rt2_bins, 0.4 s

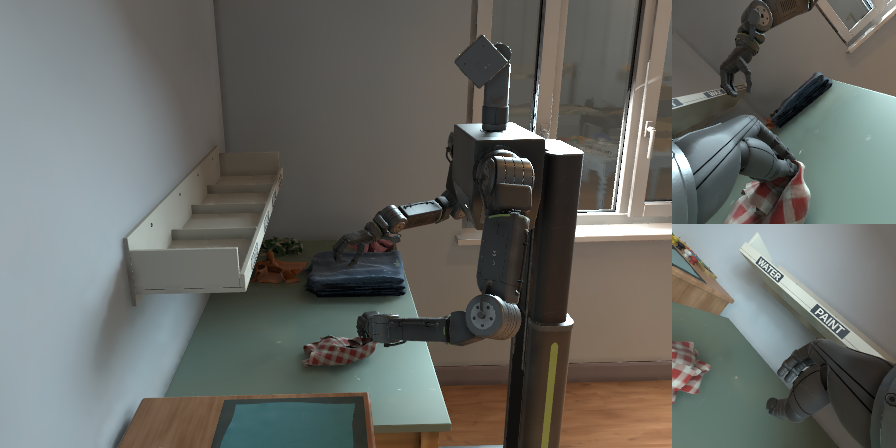R 436 -165 202, 44 18 -88, 82 32 47, 30, tips 12 18 104, 18 61 105, 3 61 105, -10 61 102, -23 63 92. L 364 13 53, 10 -46 -88, -19 86 -47, 0, tips 12 -32 106, 17 -45 106, 3 -42 106, -11 -39 102, -23 -40 92. Base. Camera 453 1501 867, 0 -95 -31, -100 0 -2

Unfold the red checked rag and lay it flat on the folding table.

0 128 128 128 128 128 128 160 128 128 128 128 128 128 128 128 128 128 128 128 128 128 128 123 127 123 129 129 131 255 128 128 128 128 128 128 128 128 128 128 128 128 128 128 128 128 128 128
